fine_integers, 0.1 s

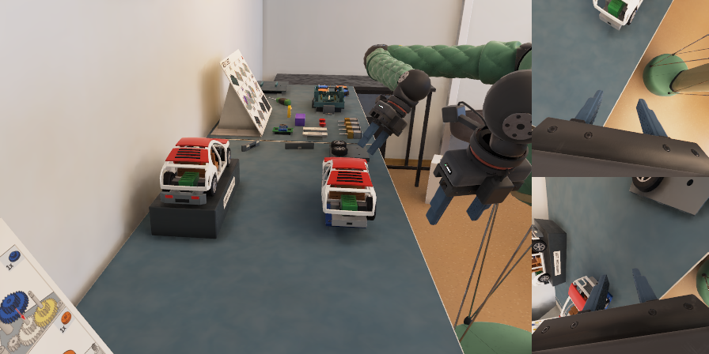R 526 73 939, 50 33 -80, -48 -67 -57, 42. L 337 632 1025, 22 -38 -90, -87 -50 0, 60. Camera 418 1312 1336, 29 -88 -38, -95 -32 1
52586,7297,93891,-24260,8693,-5120,4211,33721,63154,102544,24752,-14277,5679,5959

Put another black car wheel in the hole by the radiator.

53536,5245,94051,-23332,10111,-4039,4511,33724,63155,102537,24752,-14278,5691,5959
